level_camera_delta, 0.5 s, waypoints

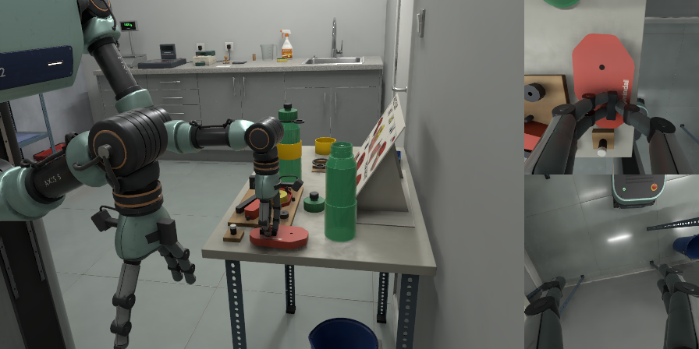R -167 373 498, 0 100 0, 37 0 93, 126, tips 0 -75 146, 12 74 147, -12 74 147. L -7 492 927, -1 100 0, -27 0 -96, 8, tips 0 13 145, 12 -12 147, -12 -12 146. Base. Camera 536, -2 36 93, 100 5 0

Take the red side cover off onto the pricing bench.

R500500500500500500500 L500506501500500500492t500477488i500520490m500518491
